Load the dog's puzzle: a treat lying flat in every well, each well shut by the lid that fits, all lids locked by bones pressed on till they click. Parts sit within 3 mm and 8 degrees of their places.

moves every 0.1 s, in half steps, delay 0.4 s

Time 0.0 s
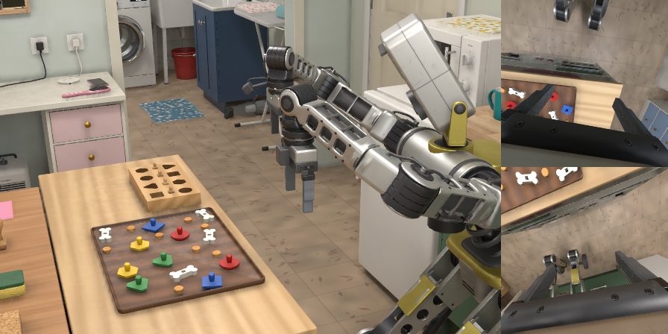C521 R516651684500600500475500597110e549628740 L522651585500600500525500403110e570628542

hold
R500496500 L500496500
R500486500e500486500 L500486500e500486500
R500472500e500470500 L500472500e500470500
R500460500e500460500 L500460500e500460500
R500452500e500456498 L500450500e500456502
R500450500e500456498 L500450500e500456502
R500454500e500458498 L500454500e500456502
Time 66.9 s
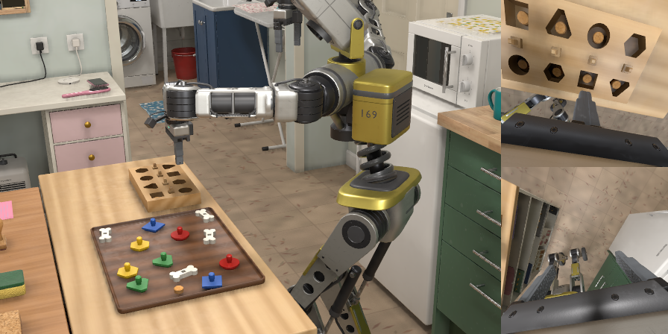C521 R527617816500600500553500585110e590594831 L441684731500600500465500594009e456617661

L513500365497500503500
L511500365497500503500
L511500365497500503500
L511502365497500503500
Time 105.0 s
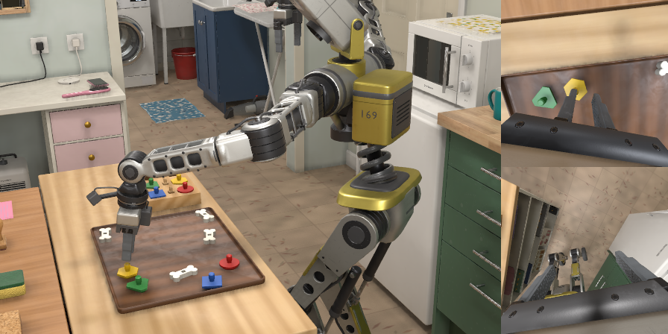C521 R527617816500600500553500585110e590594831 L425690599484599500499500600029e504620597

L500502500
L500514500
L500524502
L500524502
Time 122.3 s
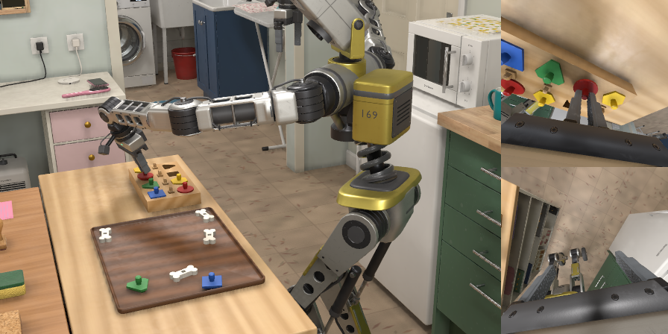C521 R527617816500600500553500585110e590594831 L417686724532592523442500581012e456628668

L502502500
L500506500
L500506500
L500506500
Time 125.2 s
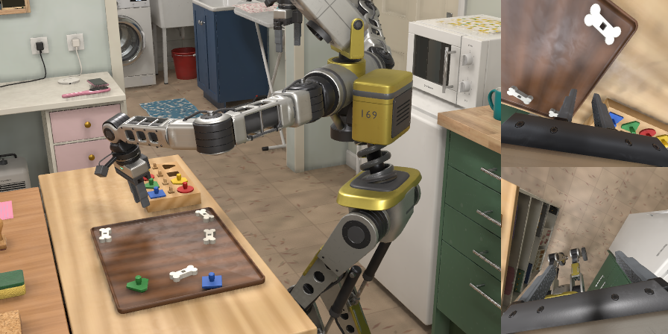C521 R527617816500600500553500585110e590594831 L425684656517598512442500582029e477622615

L516512364494500509500
L516512364494500509500
L515514368494500509500e535498482
L513512375494500509500e528502486
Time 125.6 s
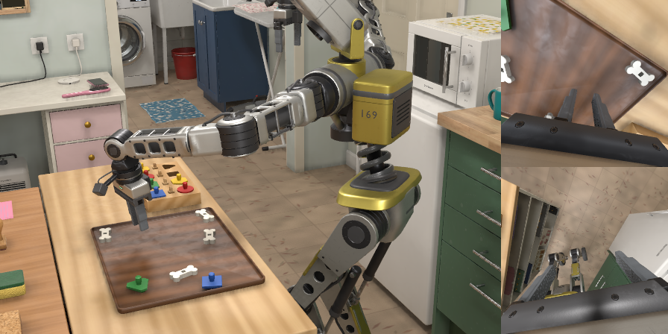C521 R527617816500600500553500585110e590594831 L429686626511599507442500582029e490620604

L510510395494500509500e518500492
L508510419494500507500e509498496
L507508448e502502499
L501504478
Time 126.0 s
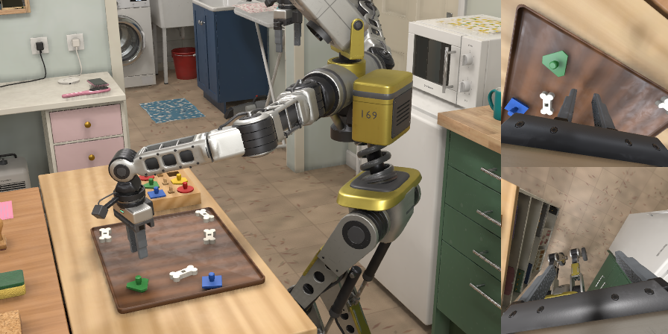C521 R527617816500600500553500585110e590594831 L432689597504600503442500582029e500618599

hold
hold
hold
L500512502
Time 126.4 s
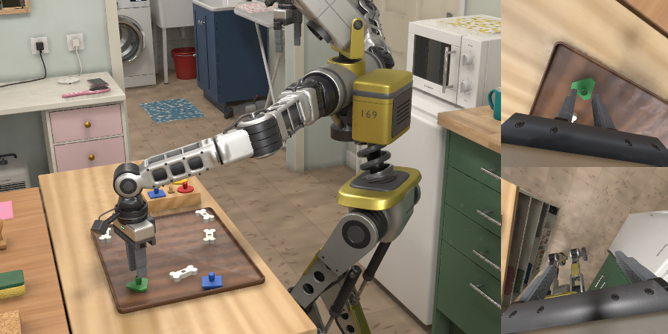C521 R527617816500600500553500585110e590594831 L434690581500600500442500581029e502618597

L500526502
L500526500
L500518500
hold
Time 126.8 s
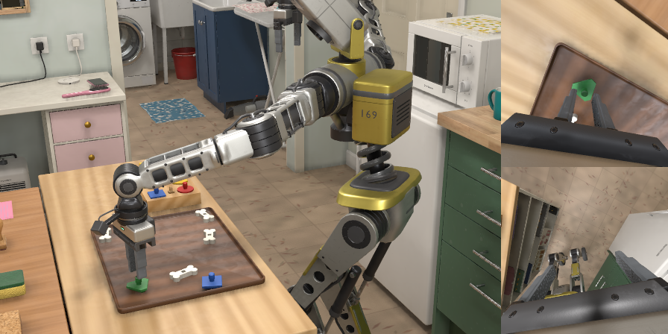C521 R527617816500600500553500585110e590594831 L434691581500600500442500582029e502618598

hold
hold
L502500500500500500471
hold
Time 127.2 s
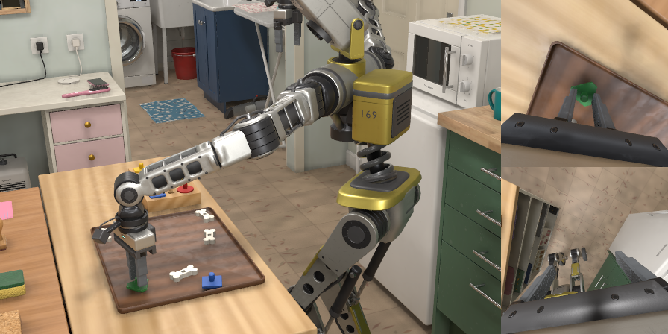C521 R527617816500600500553500585110e590594831 L433695581500600500442500582029e500619598

L500500500
hold
L500484500
L500456500
L501448513
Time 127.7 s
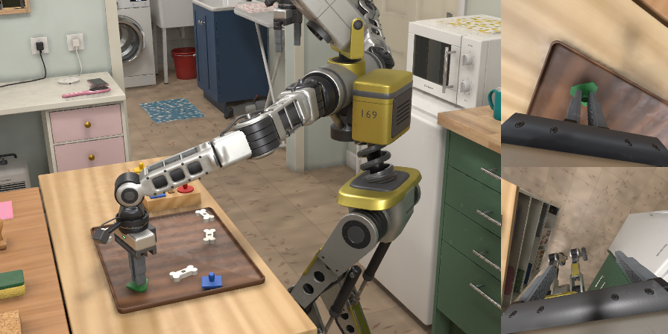C521 R527617816500600500553500585110e590594831 L434695582500600500442500582012e500619598

L499464537500504500500
L498482567500508500500
L497488594500512500500
L498488613500516500500e498502500
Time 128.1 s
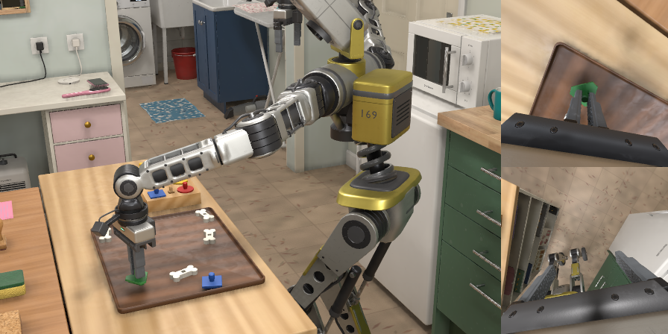C521 R527617816500600500553500585110e590594831 L434689582500600500442500582012e502618598

L497490625500516500500e489508503
L496490629500516500500
L496490631502518500500
L498492631502518499500
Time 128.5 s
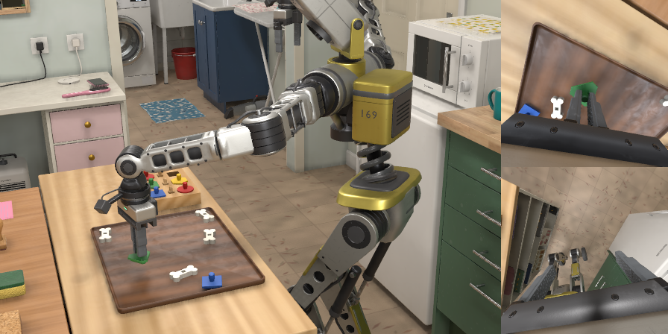C521 R527617816500600500553500585110e590594831 L433685598500600499448501585012e504617597

L498492631500518498500
L498492630500516498500
L496494629502516500500
L496490629502518500500
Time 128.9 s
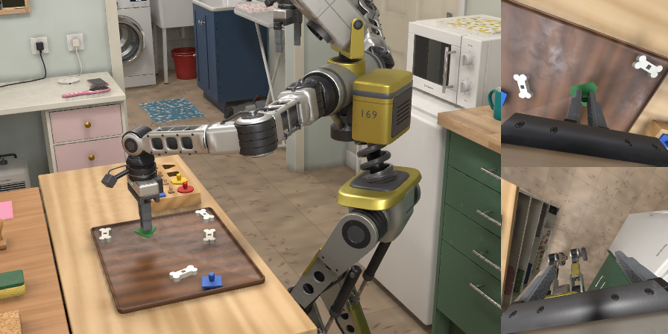C521 R527617816500600500553500585110e590594831 L433683623499600499458500591012e500618598

L498484631500518500500
L498484631500516500500e425506568
L496490629500516500500
L496494629502518500500
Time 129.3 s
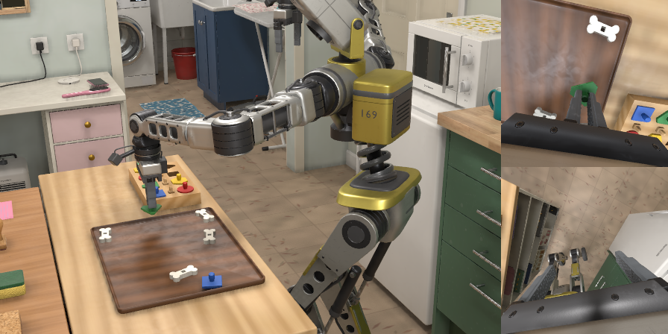C521 R527617816500600500553500585110e590594831 L432681655500600500472500596012e487620605

L498500630502518500500
L496504629500516500500
L496506631500516500500
L496508631502518500500
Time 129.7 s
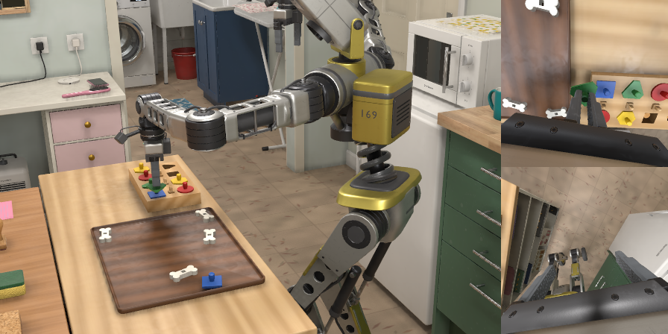C521 R527617816500600500553500585110e590594831 L431678684500600499484501599012e472622620

L498506630502518500500
L497506625501516502500
L496506621501516502500
L497504602502514500500
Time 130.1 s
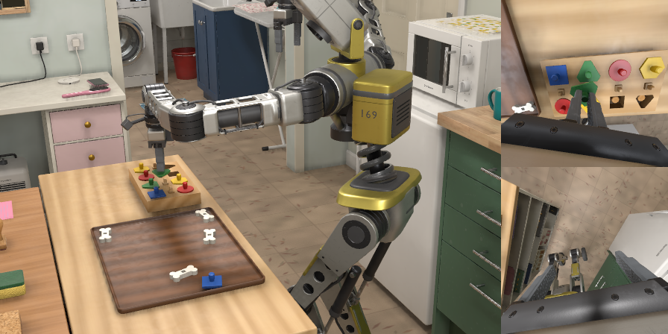C521 R527617816500600500553500585110e590594831 L431679712501600499497501600012e459624643

L497502578502510500500
L496500549501506502500
L497500520
L499500504
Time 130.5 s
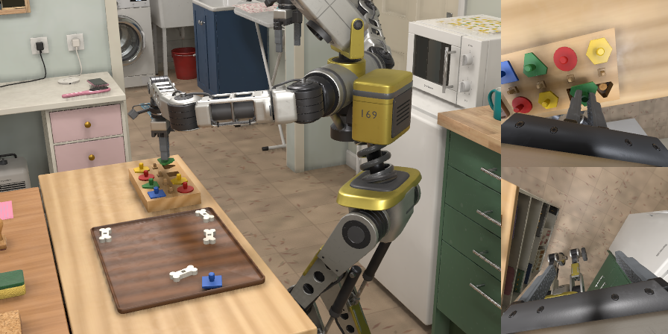C521 R527617816500600500553500585110e590594831 L431681739500600499510501600012e456625669

hold
hold
L500522498
L501540496
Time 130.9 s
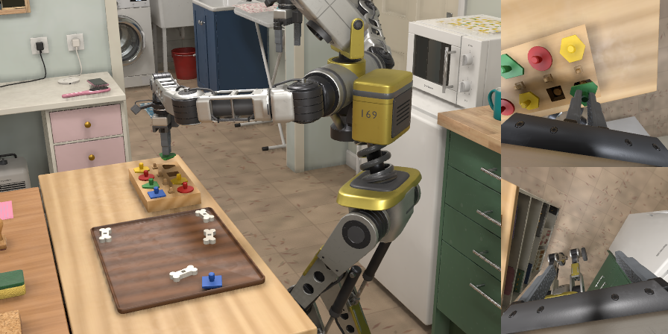C521 R527617816500600500553500585110e590594831 L430681748499600500513500599012e457625681

L501538496
L500524498
L500516500
L500510500
L498506500
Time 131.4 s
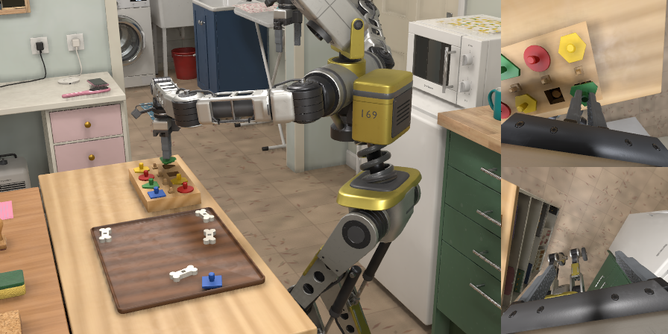C521 R527617816500600500553500585110e590594831 L430685747500600500513500599012e457628680

hold
hold
L500500500
hold
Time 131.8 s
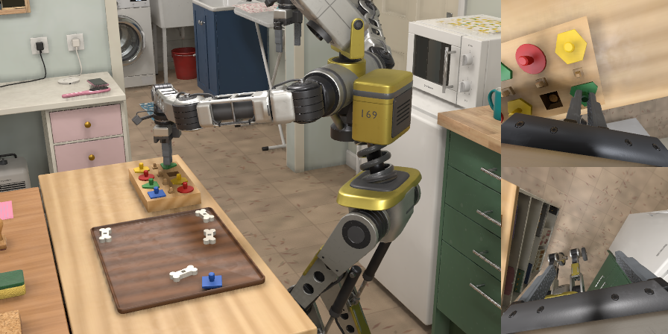C521 R527617816500600500553500585110e590594831 L431689747500600500513500599012e457629680

hold
hold
L500500500500500500517
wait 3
L500492500
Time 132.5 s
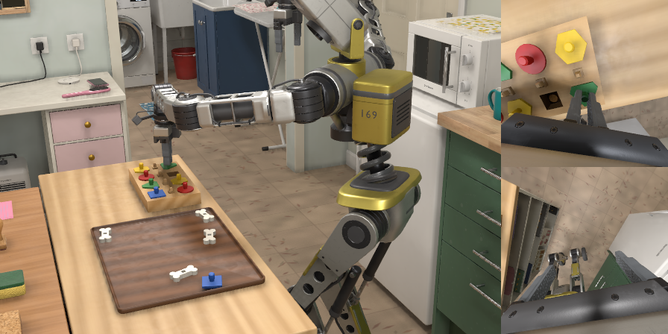C521 R527617816500600500553500585110e590594831 L431689747500600500513500599012e457629680

L500474500
L502464490
L508476467499502498500
L515494440
L522500413499500496500
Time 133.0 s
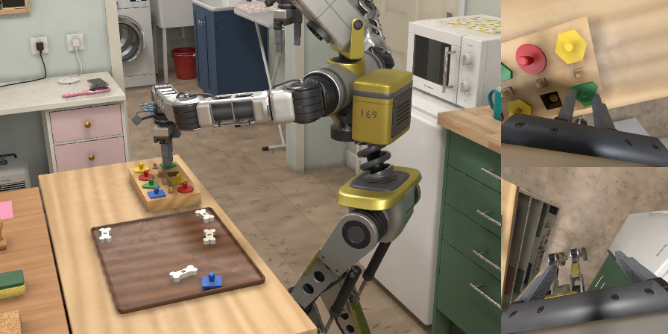C521 R527617816500600500553500585110e590594831 L431689747500600500513500599029e457629680

L529498392
L533496378499500496500
L534494372499500496500
L535494371500500494500
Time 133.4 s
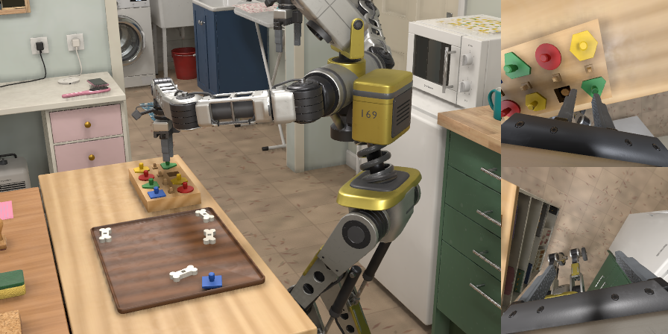C521 R527617816500600500553500585110e590594831 L432684740500600499514500599029e456627673

L535494369
L535494369499500496500
L535498371497500495500
L535510371498500493500
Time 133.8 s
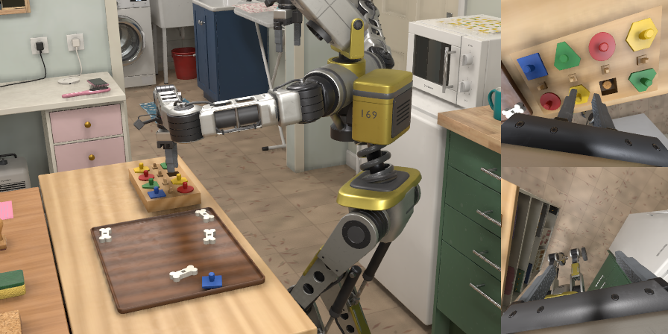C521 R527617816500600500553500585110e590594831 L438683718502600499514500599029e459627646

L535516371
L535512371499500496500
L535506371499500496500
L535506371500500494500
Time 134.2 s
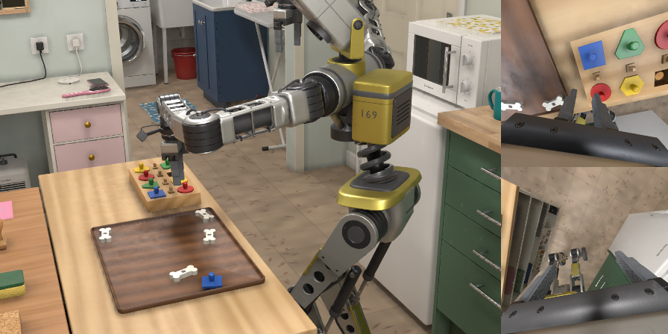C521 R527617816500600500553500585110e590594831 L446682690505600499514500599029e471624621

L533506370e602478454
L533508370497500495500e600482463
L534508372497500495500e591482475
L535510371497500495500e580480485
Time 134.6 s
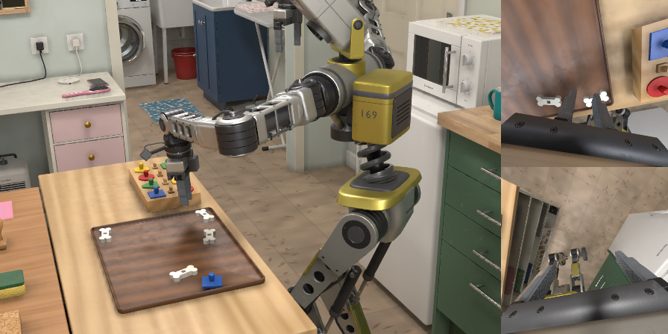C521 R527617816500600500553500585110e590594831 L454684658509600499514500599029e492619602

L535510371499500496500e575482490
L535510371499500496500e563484495
L534510374e552488499
L532510382499500496500e537498499
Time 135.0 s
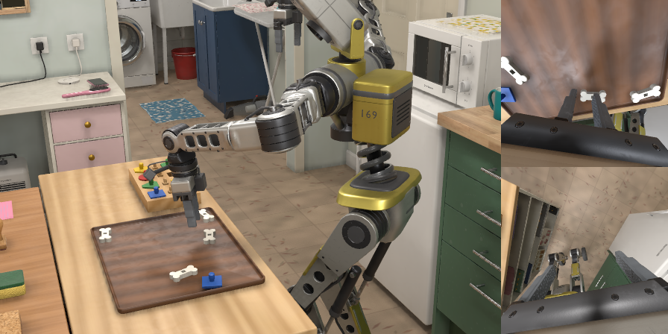C521 R527617816500600500553500585110e590594831 L462686630512599498514500599029e514614594

L526510395
L521508417499502498500
L514504444
L506502475498500500500
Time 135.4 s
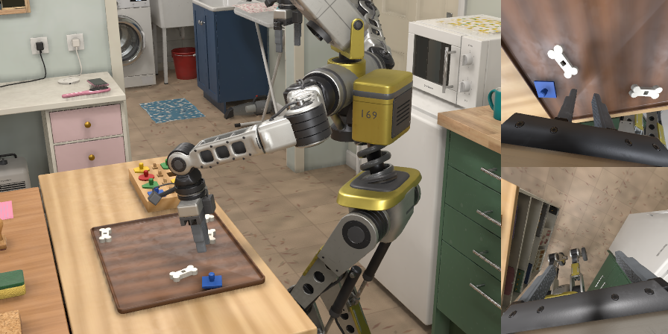C521 R527617816500600500553500585110e590594831 L469688602515599498513500599029e528611593

hold
hold
hold
hold
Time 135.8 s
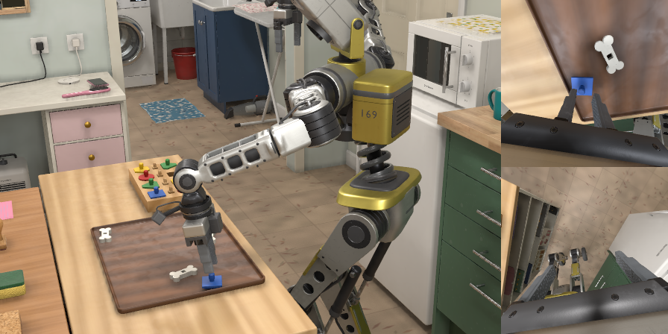C521 R527617816500600500553500585110e590594831 L474690584517599498514500599029e532611593

L500514502
L500528502
L498526500
L500516500
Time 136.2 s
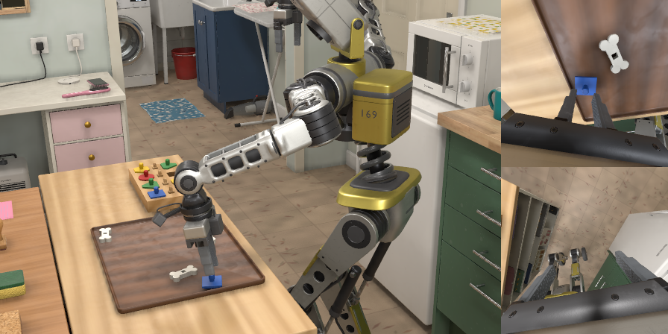C521 R527617816500600500553500585110e590594831 L474690583517599497514500599029e532611593

L500508500
hold
hold
hold
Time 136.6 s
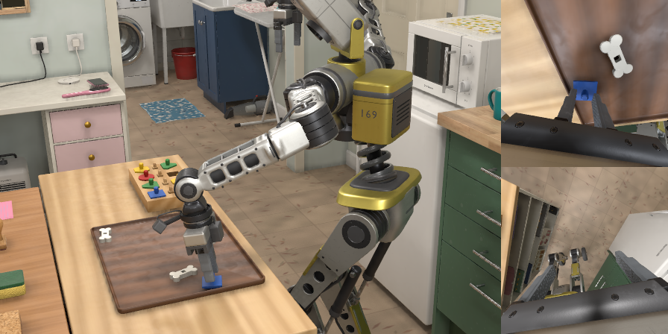C521 R527617816500600500553500585110e590594831 L474694583517598497514500599029e530611592

L500500500500500500471
hold
hold
hold
L500484500
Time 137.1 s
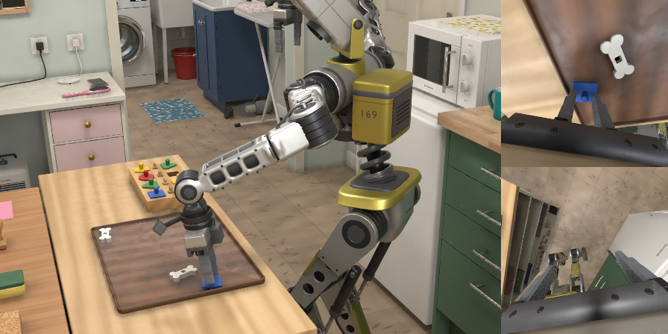C521 R527617816500600500553500585110e590594831 L474695583517598497514500599029e530612592

L500458500e512494501
L499452514e514492501
L493472537500498500500e502496500
L483488566500496498500
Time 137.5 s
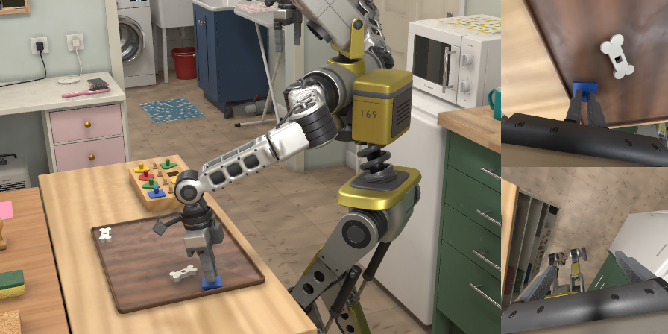C521 R527617816500600500553500585110e590594831 L474695583517598497514500599012e530612592

L475490591500494498500
L472488611500494500500
L469488622500494500500e454510501
L468488626502494500500e441516504
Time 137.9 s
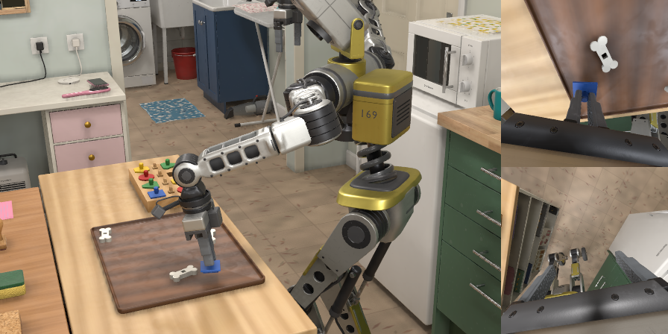C521 R527617816500600500553500585110e590594831 L473687588517599497513500599012e532610593

L468488628502494500500e435518506
L470490629500492500500
L468490628500492500500
L468490626502492499500
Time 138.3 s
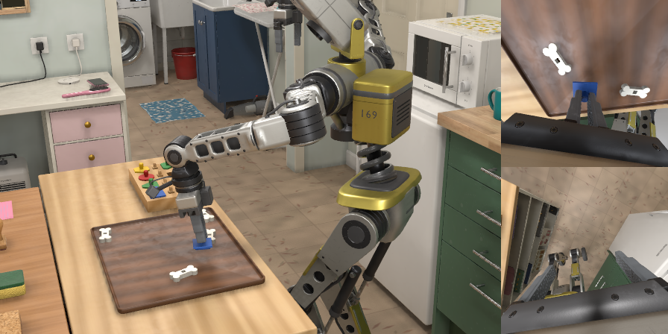C521 R527617816500600500553500585110e590594831 L467685613517598498508501600012e525610593

L468492626502494500500
L468494628500494500500
L468494628500492500500
L468492628502492500500
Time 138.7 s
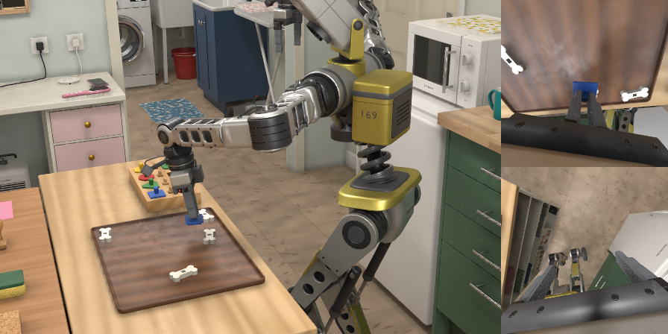C521 R527617816500600500553500585110e590594831 L460682641517598499503501600012e507614596

L468486626502494500500e408518586
L468486626500494500500
L466492628500492502500
L468502628501492502500
